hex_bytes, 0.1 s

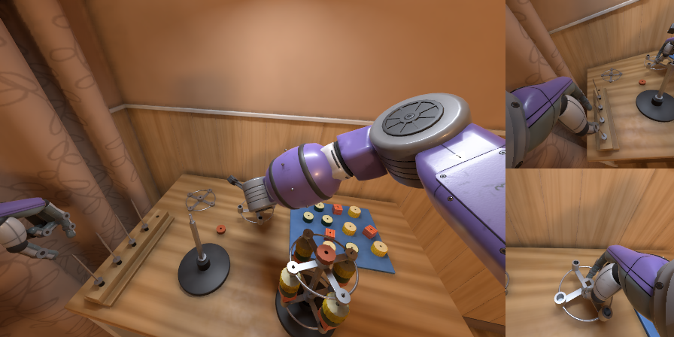R 15 466 450, -29 93 24, 64 0 77, 9, tips 15 30 124, 17 64 125, 7 44 64, -10 43 56. L -376 323 213, 26 97 1, 6 -1 -100, 17, tips 15 -25 125, 16 -69 125, 6 -44 74, -10 -40 66. Base. Camera 534, 0 57 82, 100 0 0

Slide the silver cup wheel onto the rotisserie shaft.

81F8027CE800800800FFF800800800800800800800800800800800800800800800800800800D35800800800800800800800800800800800800800800800
